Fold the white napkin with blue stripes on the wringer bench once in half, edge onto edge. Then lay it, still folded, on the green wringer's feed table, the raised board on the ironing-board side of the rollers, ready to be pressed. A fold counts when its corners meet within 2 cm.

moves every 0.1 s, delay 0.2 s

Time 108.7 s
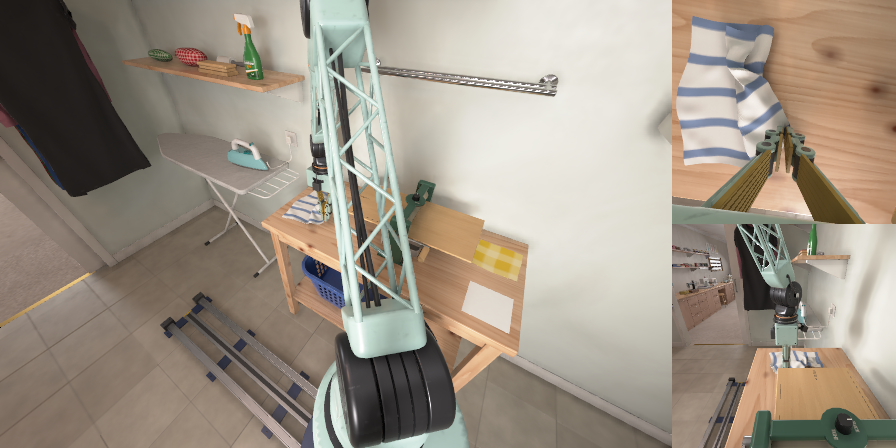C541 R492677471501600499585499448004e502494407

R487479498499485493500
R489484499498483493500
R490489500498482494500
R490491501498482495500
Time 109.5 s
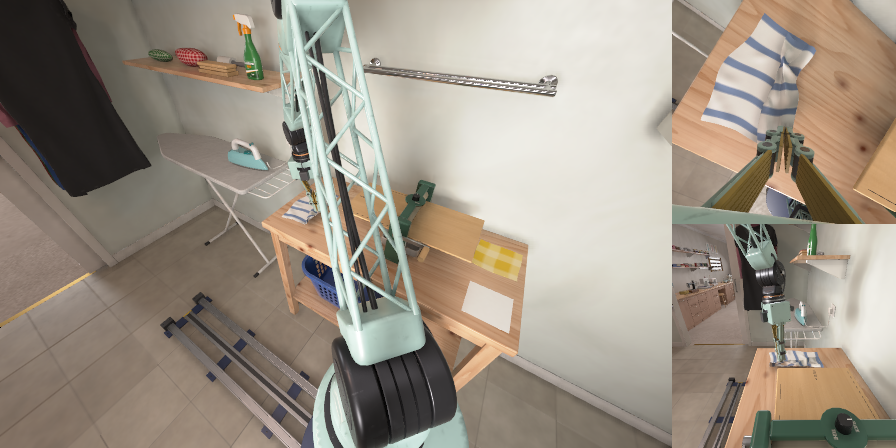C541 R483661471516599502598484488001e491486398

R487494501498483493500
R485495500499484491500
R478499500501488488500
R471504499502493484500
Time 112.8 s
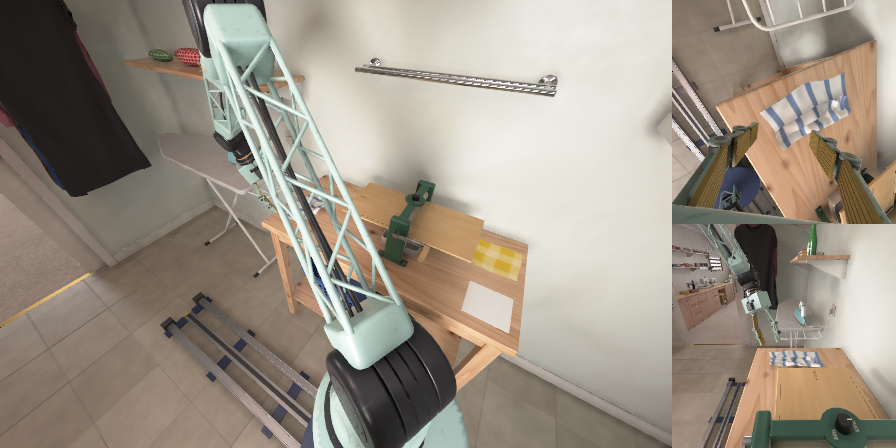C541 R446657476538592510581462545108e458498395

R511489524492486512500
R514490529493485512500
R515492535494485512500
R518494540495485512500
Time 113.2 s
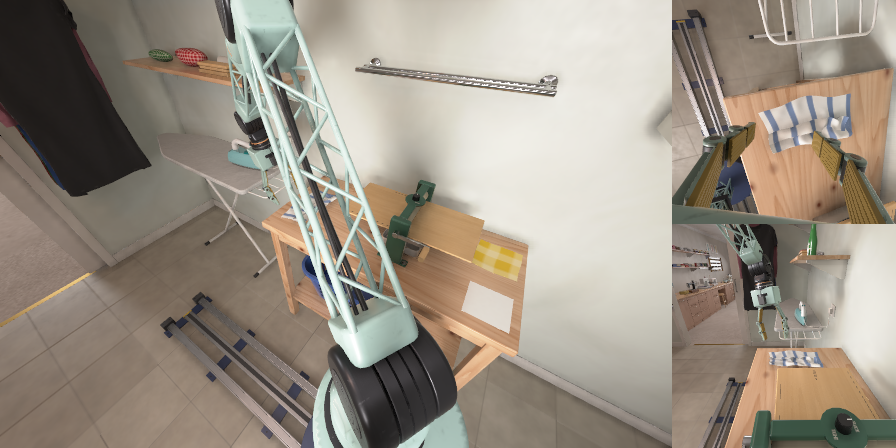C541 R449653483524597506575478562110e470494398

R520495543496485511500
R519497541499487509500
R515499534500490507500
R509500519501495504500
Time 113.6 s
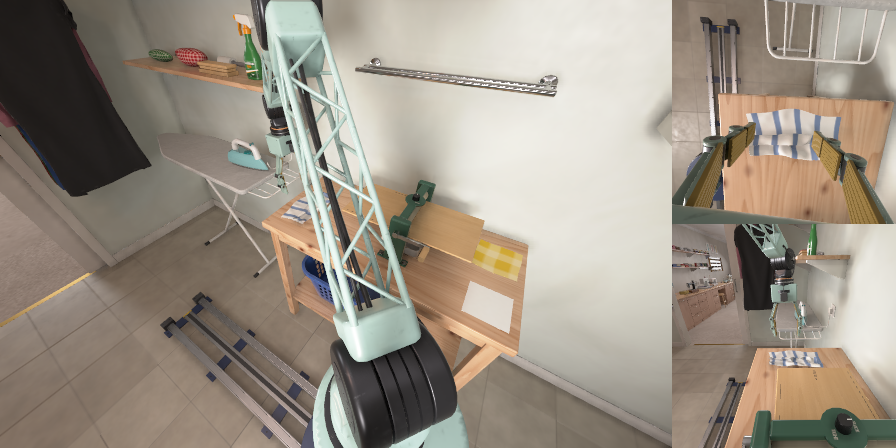C541 R456649500506600499560497580110e482499407

hold
hold
hold
R506500502501507500466
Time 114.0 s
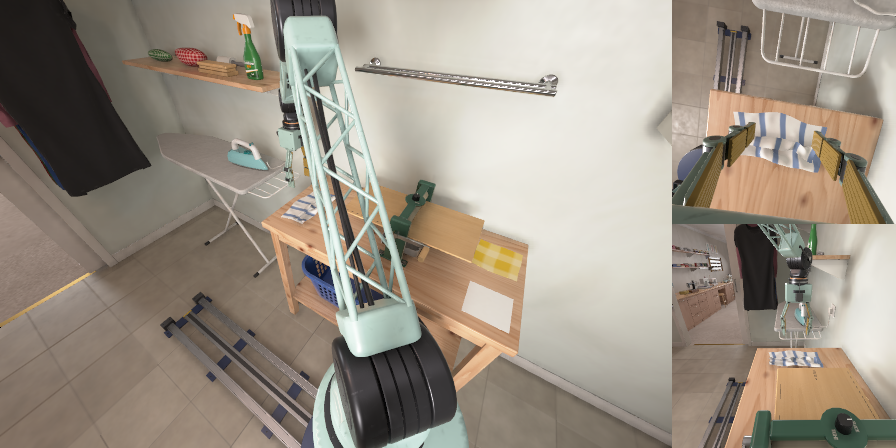C541 R460649509500600498552502586110e488504412

R511500504501515500500
R514501505501519500500
R513502504500519500500
R513502503500518499500
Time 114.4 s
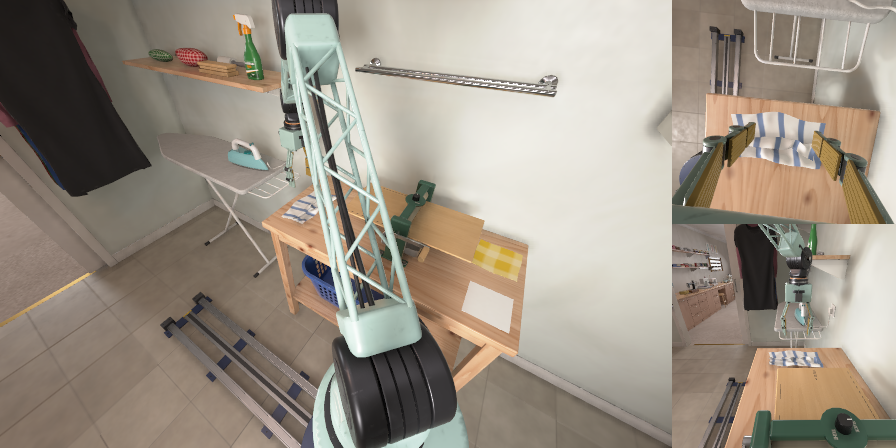C541 R463649509500600500560500580110e489503412

R513502503500518499500
R512502503501518499500
R513502504501518500500
R513502503500518500500
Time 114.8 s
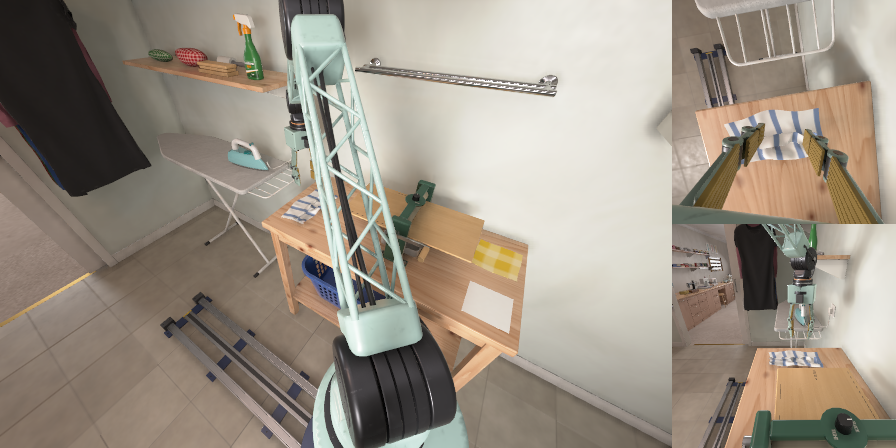C541 R468650511500600500580500561076e492503413

R513502503500518500500
R511503502500518499500
R511503502500518499500
R512504502500518500500
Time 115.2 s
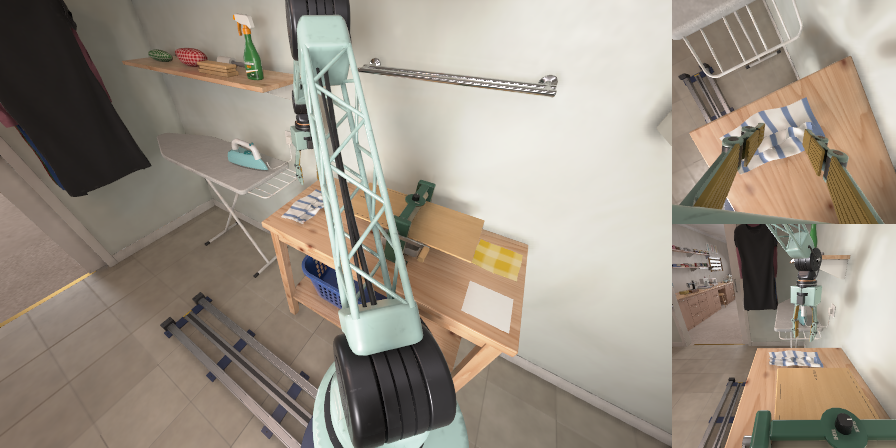C541 R473651512500600500593500537076e495503414

R513504502500518500500
R512504502500518500500
R511505502500518500500
R511506501500518500500
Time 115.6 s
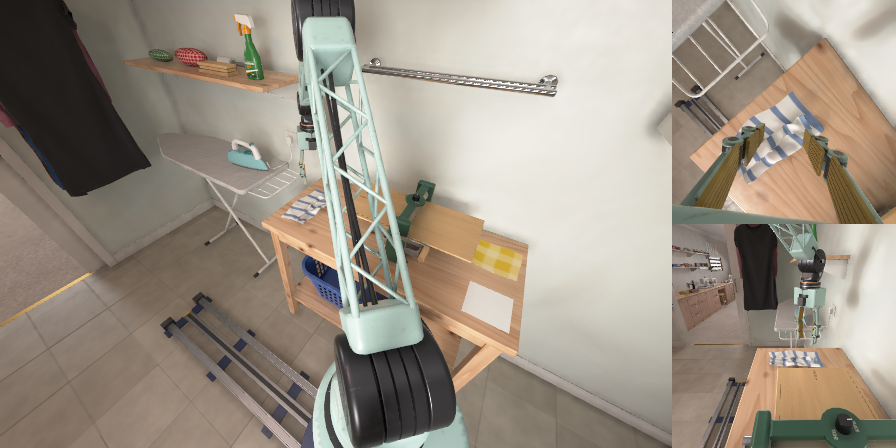C541 R478652513501600500599499512076e497504415

R511506501500518499500
R511507501500519499500
R512508501500519500500
R512508501500518500500
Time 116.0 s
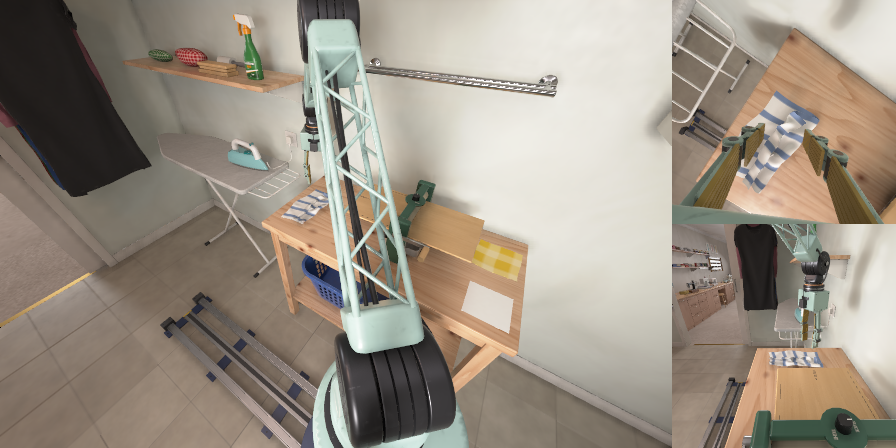C541 R482654514500600500599500488076e500505416

R511508501500518500500
R510509501500518500500
R510508500501517499500
R506505500501510499500
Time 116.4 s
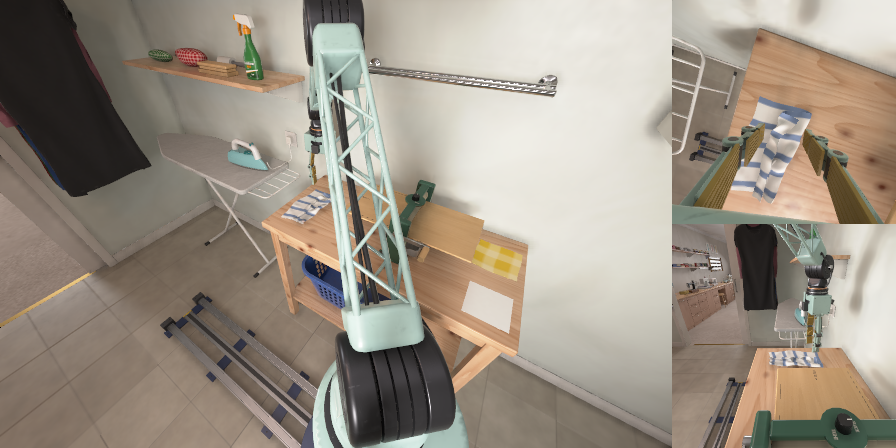C541 R488657514501600499591499459076e503507418

R502501500
R501499501500500500500
hold
R500500500
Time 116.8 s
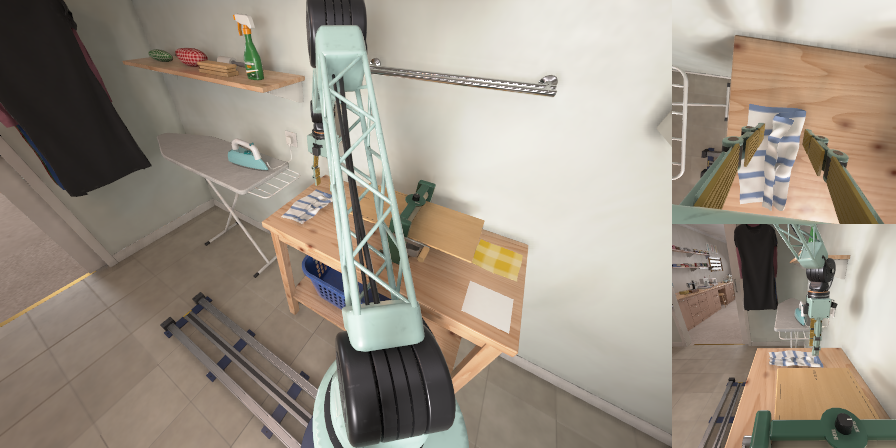C541 R490660514501600500583499445076e504508419

R498501498500500500470
R490501491
R480501482
R470505473
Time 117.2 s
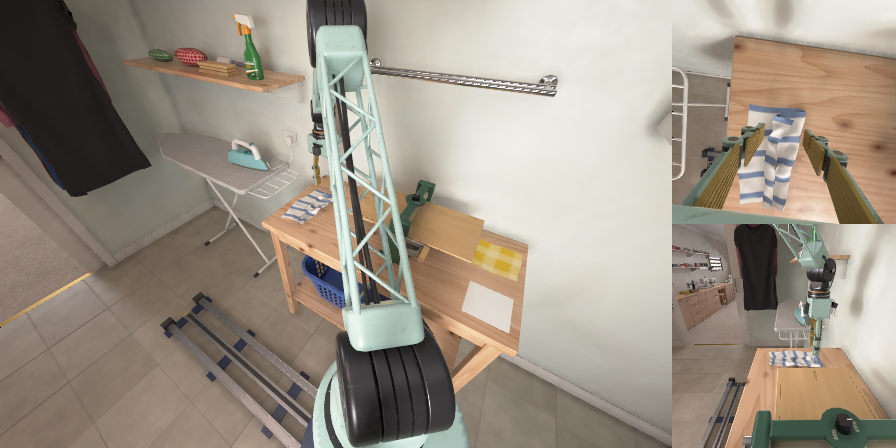C541 R490660514501600500583499445076e504508419

R465511468500500501500
R469522472
R477529479
R487532489
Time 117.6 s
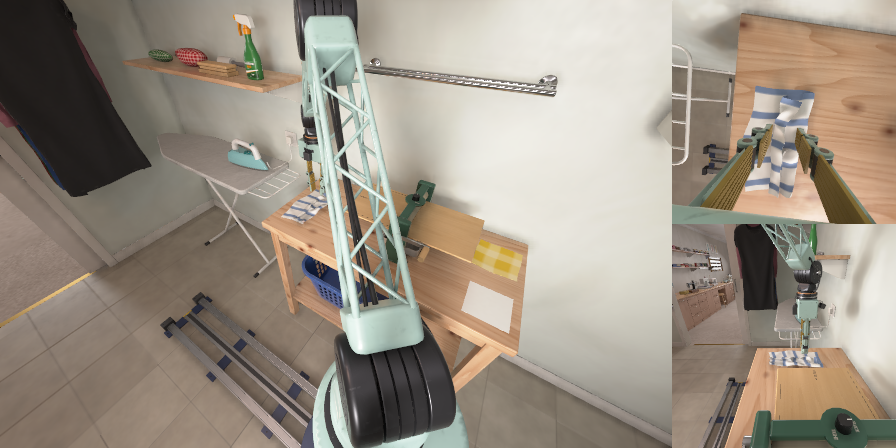C541 R480662504501600500583500445046e497503414

R495526496
R500514500
R501506501
hold
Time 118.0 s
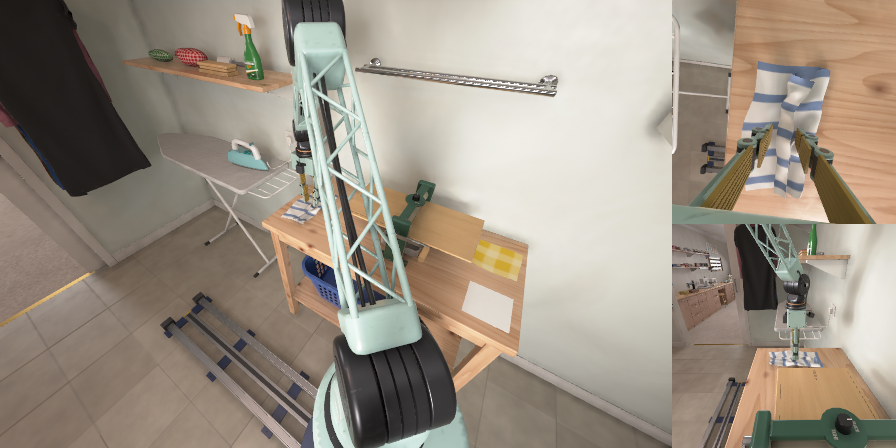C541 R473674499501600500583500445046e492507416

hold
hold
hold
R497500504
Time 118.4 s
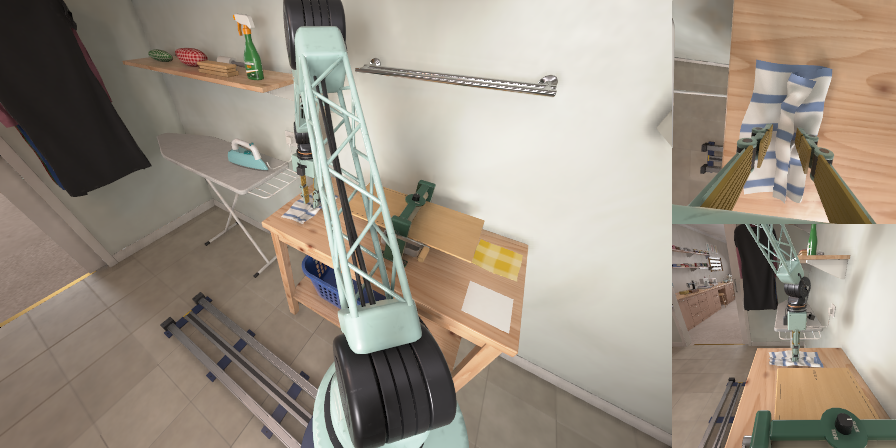C541 R473675499500600500583500445046e493508417

R495499507
R493497507
R493496505
R492497506
R492499506
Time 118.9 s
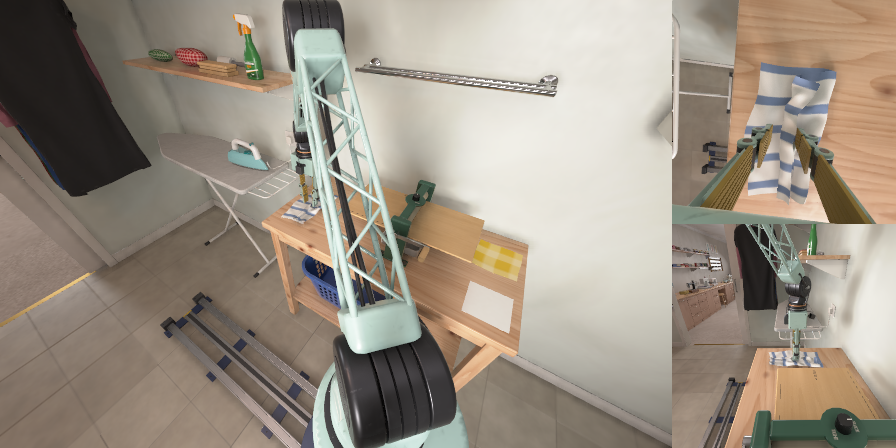C541 R471675501500600500583500445046e492509417

R495500503
R498500501
hold
hold
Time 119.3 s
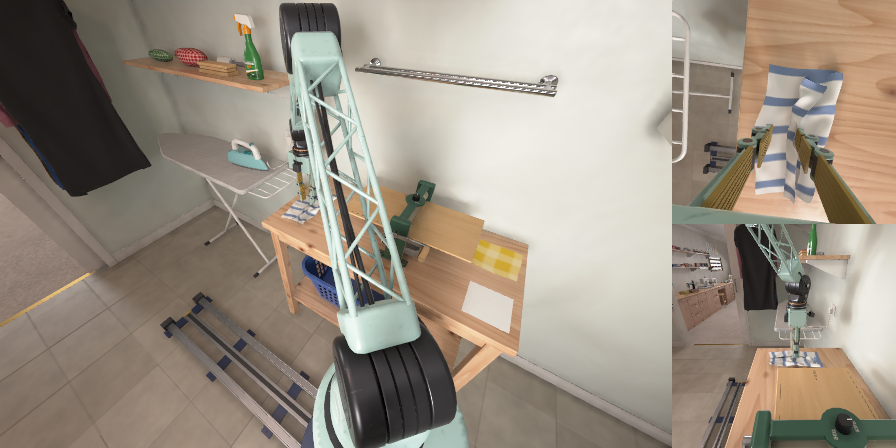C541 R469674503500600500583500445046e490510418

hold
R501501499500500500460
R502503498500500500460
R502502499500500500460
R501501500500500500464
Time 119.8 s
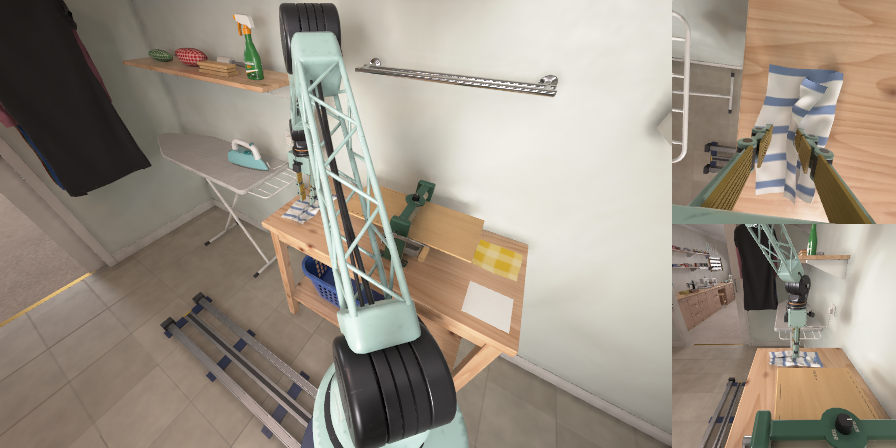C541 R469674503500600500583500445042e490510418

hold
hold
hold
hold
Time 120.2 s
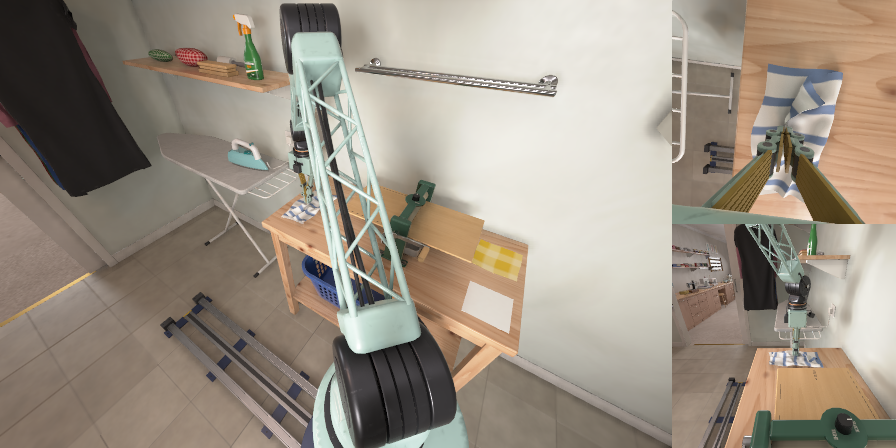C541 R469674502500600500583500445001e490510418

hold
hold
R497491501498500496500
R495484502495500491500
R491485504492500487500
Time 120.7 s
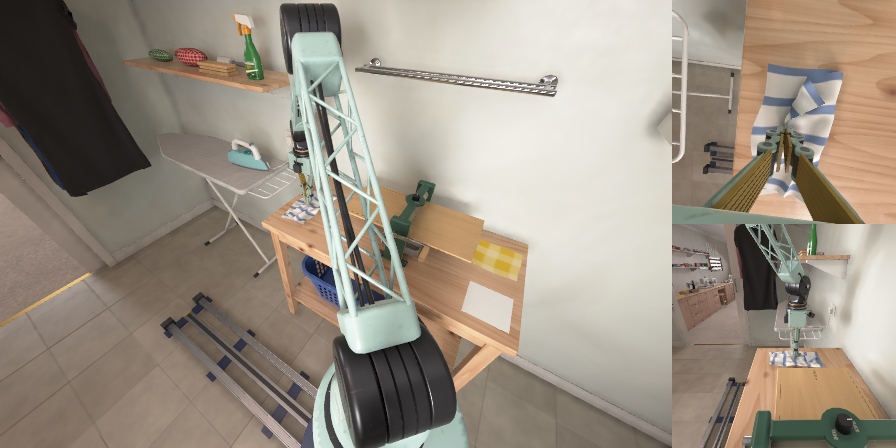C541 R469674502500600499583500445001e490510418

R491493505491499485500
R490498506490499485500
R489499506490500485500
R490500507490500484500
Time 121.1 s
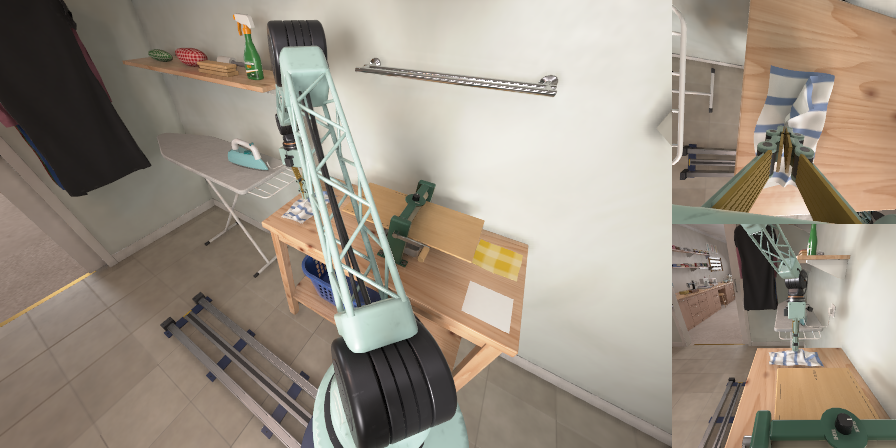C541 R466669504516598489582480446001e483517420

R490501505491500485500
R493501503495500489500
hold
hold
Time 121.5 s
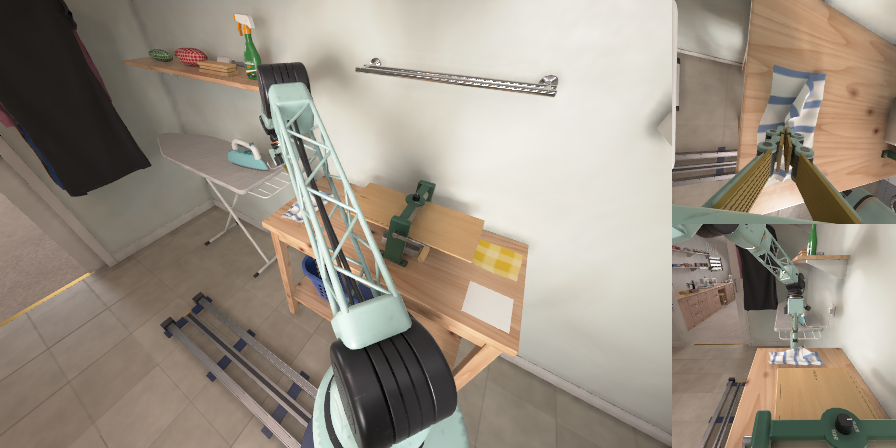C541 R462669506534591477576459450001e472537426

hold
hold
hold
hold
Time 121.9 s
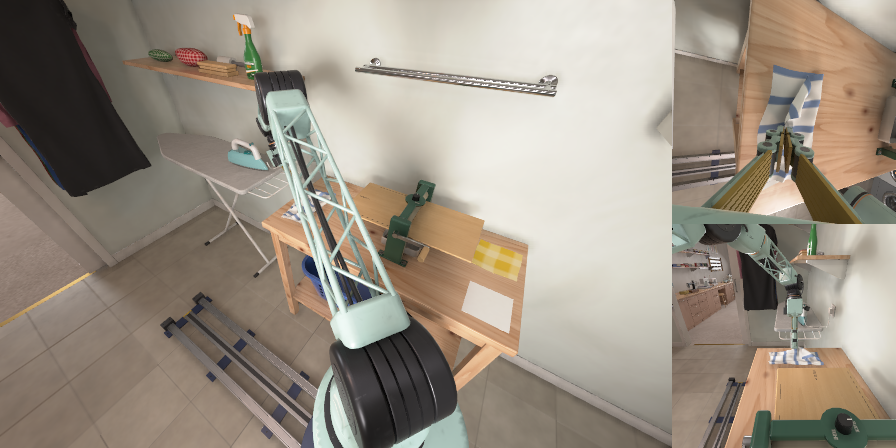C541 R461669506537590477575456450001e469541427

hold
R497505501496500495500
R493511501492500490500
R491518500491500489500
R494516497493500490500
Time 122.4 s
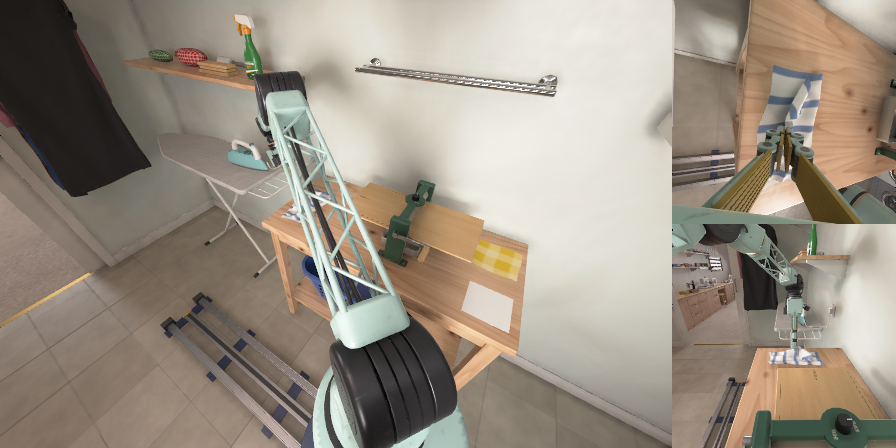C541 R461669507538589475574454451001e467544428

R498510498
R499506499
hold
hold
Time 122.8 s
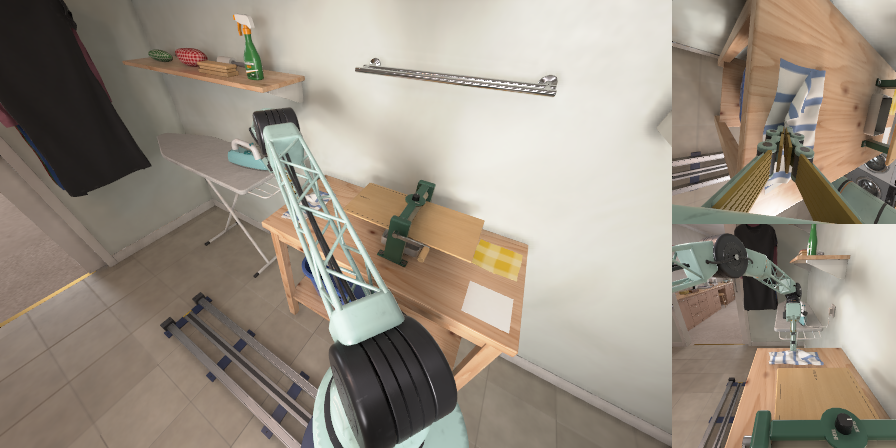C541 R459675506548581467568442455001e462565431

hold
hold
hold
R500500500500500500519
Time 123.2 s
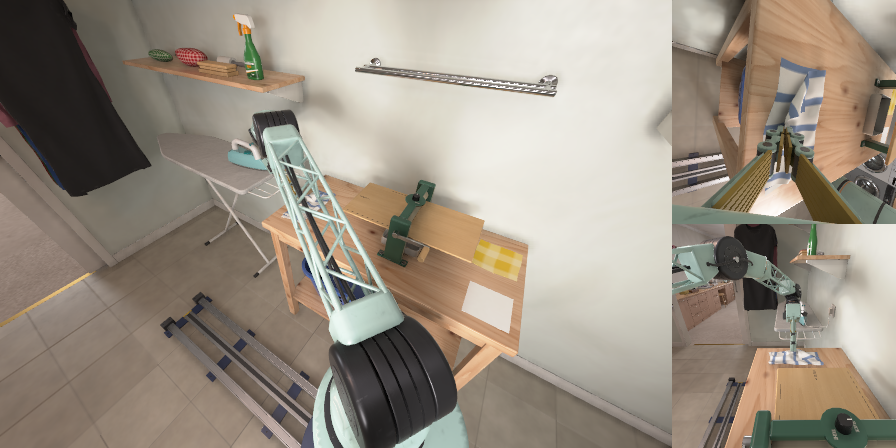C541 R459675506549581467568441456001e461566432

hold
hold
hold
hold
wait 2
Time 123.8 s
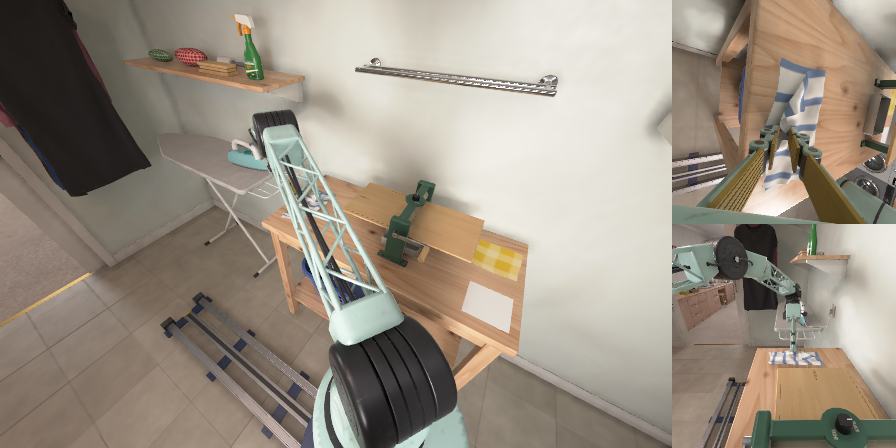C541 R459675506549581467568441456020e461566432

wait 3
R492493505501500501540
R486485510503500503540
R491478512505500507540
R502476510507500510540
R511475509508500513535
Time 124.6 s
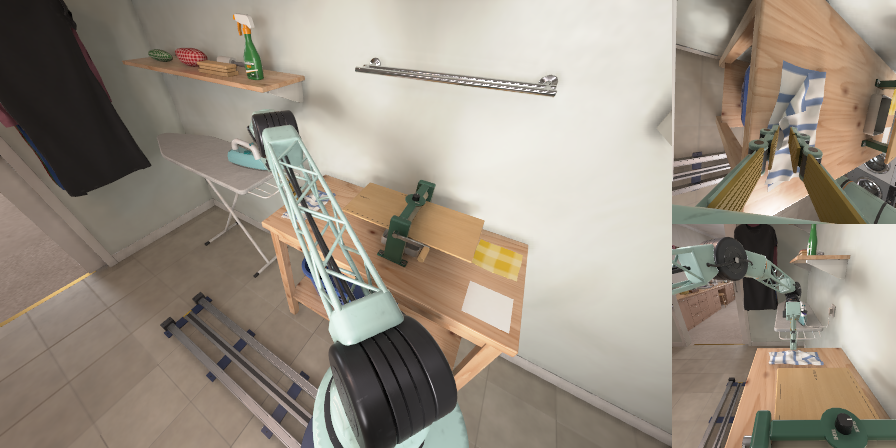C541 R456672508547582469569443455023e460566431

R514478510510500516500
R518482512511500517500
R522485512511501517500
R527489510511501517500
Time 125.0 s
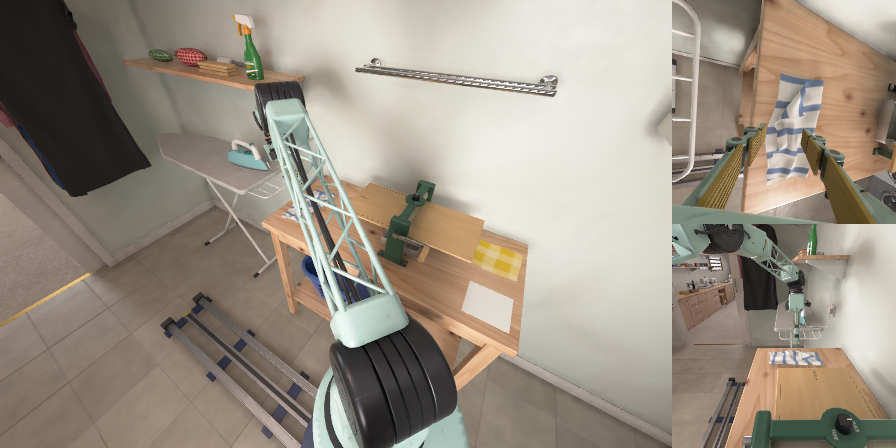C541 R459663512534591478576459450070e469543428

R535491508511500517500
R537492506510500515500
R534495505508500513500
R525499503505500509500
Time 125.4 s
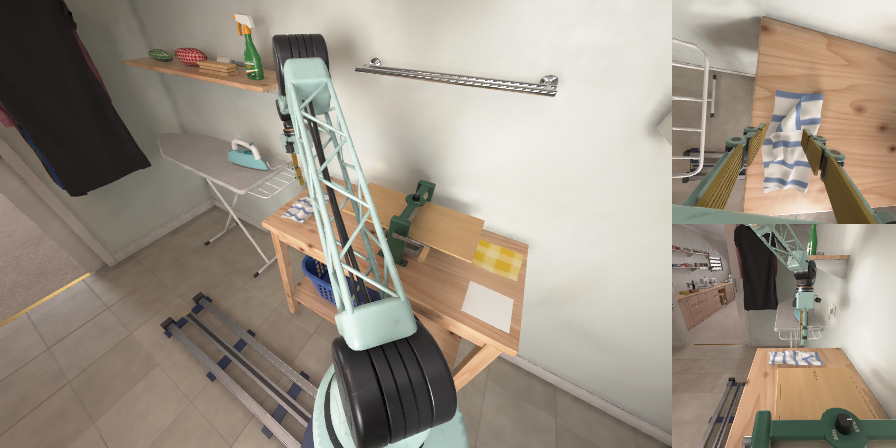C541 R468659516516598490582481446070e486520423

R513499501
hold
hold
hold
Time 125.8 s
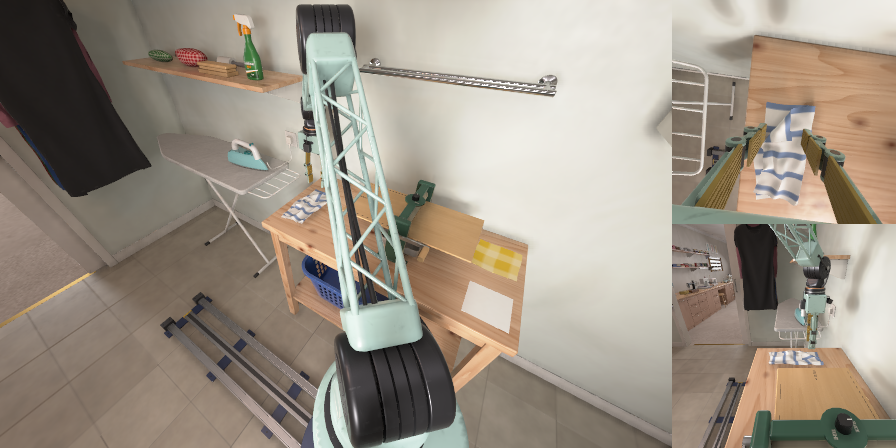C541 R480658518500600500584500445070e498511420

R496501500500493500500
R492501501500485500500
R490501501500480500500
R490501501500480500500
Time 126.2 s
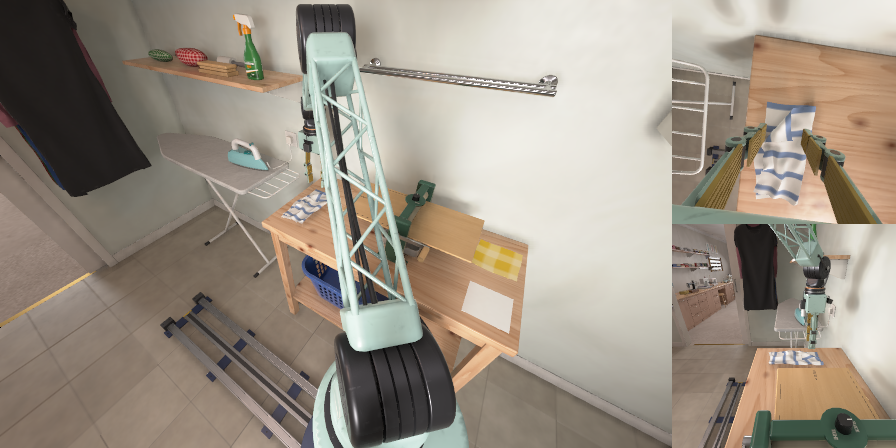C541 R479658518500600500585500448070e498511420

R490501501500481500500
R491501501500481500500
R492502501500480500500
R493502501501480500500
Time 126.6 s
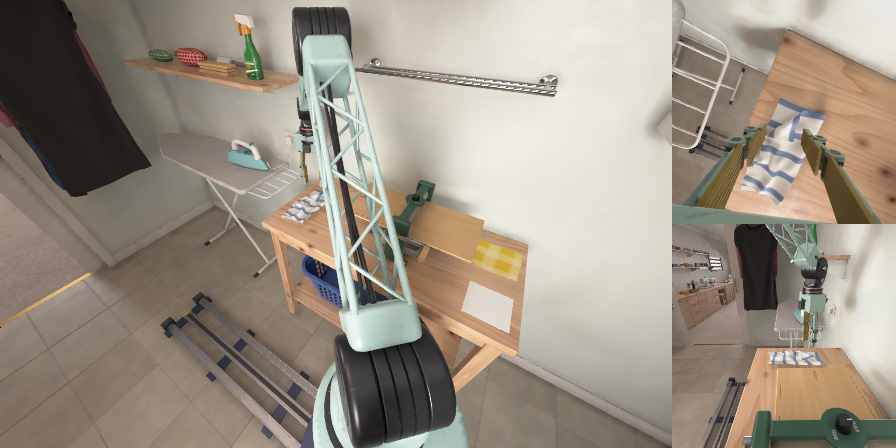C541 R475658518500600500597499474070e496512420

R494503501501481500500
R495503500500481501500
R495503500500481501500
R495503500500481500500
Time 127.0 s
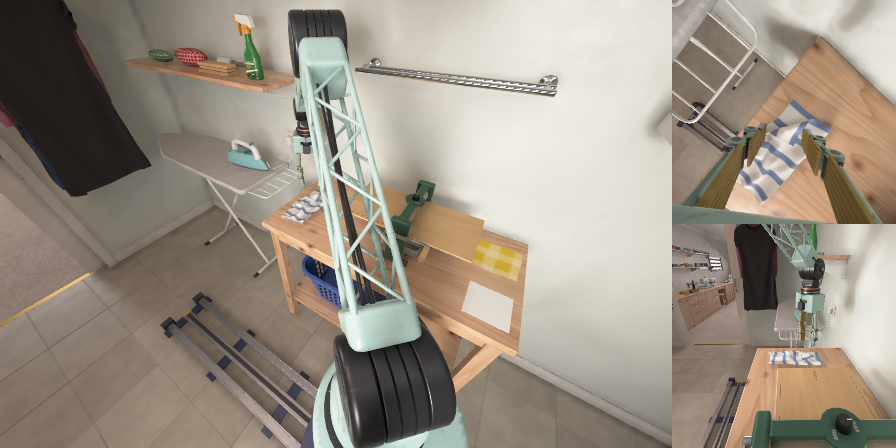C541 R472659519501600500600499502070e494513420

R495503500500481500500
R496504500500481500500
R497505500500481500500
R497504500500481500500
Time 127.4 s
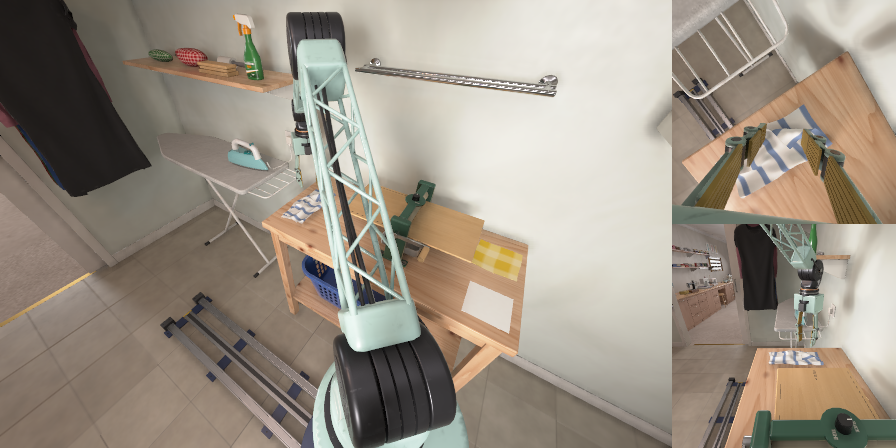C541 R470660519500600500595500530070e493514421

R499504500500481500500
R500504499500481500500
R500504499500481500500
R501505499500481500500
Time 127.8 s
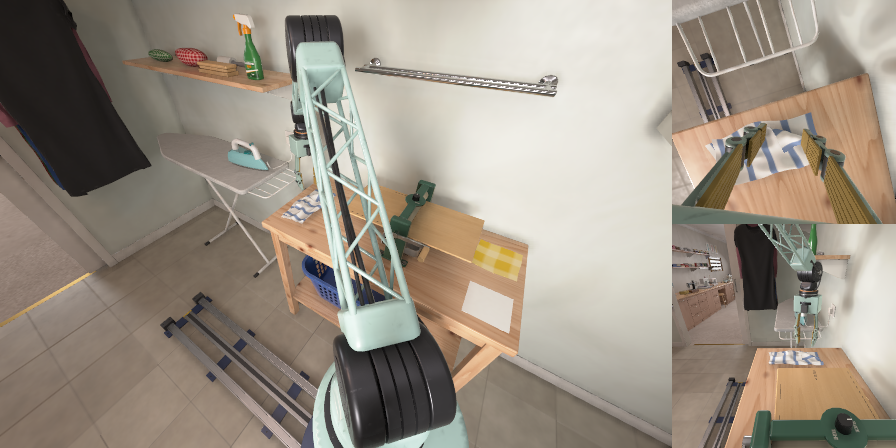C541 R469662519500600500585500553070e492515421

R501505499500481500500
R502505498500481501500
R502505498500480501500
R502506499500481500500
